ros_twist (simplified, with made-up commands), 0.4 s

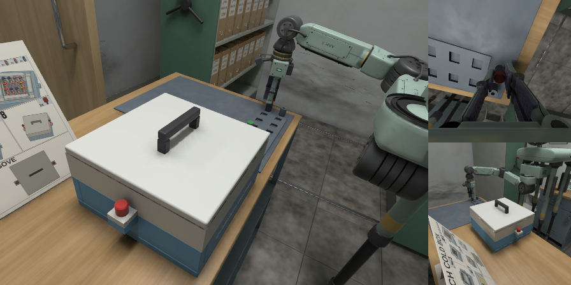R 563 -402 861, 0 0 -100, 29 -96 0, 21. Base. Camera 382 494 1260, 31 -75 -58, -87 -47 13

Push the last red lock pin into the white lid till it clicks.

twist: {linear: {x: 0.000, y: 0.000, z: 0.012}, angular: {x: 0.00, y: 0.00, z: 0.00}}
gripper: {position: 0.013}
cmd_vel: {linear: {x: 0.000, y: 0.000}, angular: {z: 0.000}}
